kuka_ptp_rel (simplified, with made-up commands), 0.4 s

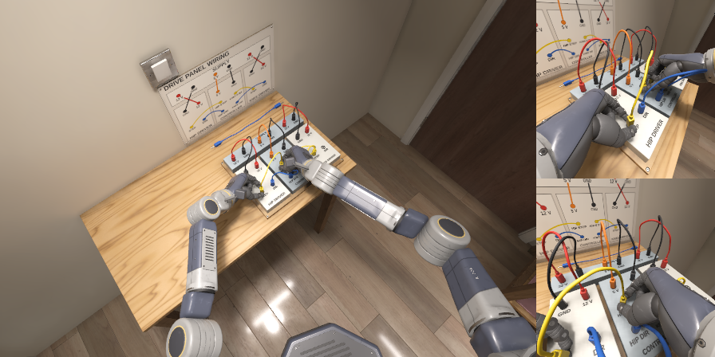R joints 11 65 -72 46 34 -39 82, 746 -39 61, 26 51 -82, 91 -42 3, 0, tips 17 40 123, 16 60 126, 7 45 63, -10 43 56, -22 42 51. L joints 20 62 -60 39 94 -49 -7, 682 62 57, -15 -62 -77, -97 26 -1, 3, tips 21 -36 124, 15 -63 126, 6 -45 62, -10 -43 56, -22 -42 51. Torso joints 553. Base. Camera 272 141 957, 44 -12 -89, -32 -95 -3

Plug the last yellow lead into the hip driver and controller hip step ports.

R: PTP_REL {A1 -0.02, A2 -0.01, A3 0.00, A4 -0.05, A5 0.01, A6 0.03, A7 -0.01}
L: PTP_REL {A1 -0.02, A2 -0.01, A3 0.02, A4 -0.06, A5 0.02, A6 0.00, A7 -0.05}
L: GRIP(7.2)
L: SET_thumb({thumb_x -4.3, thumb_y 3.5, thumb_z 0.0})
L: SET_index({index_x 0.1, index_y 1.7, index_z 0.0})
L: SET_middle({middle_x 0.1, middle_y 1.2, middle_z 6.2})
L: SET_ring({ring_x 0.1, ring_y 1.8, ring_z 5.3})
L: SET_little({little_x -0.3, little_y 1.1, little_z 4.0})
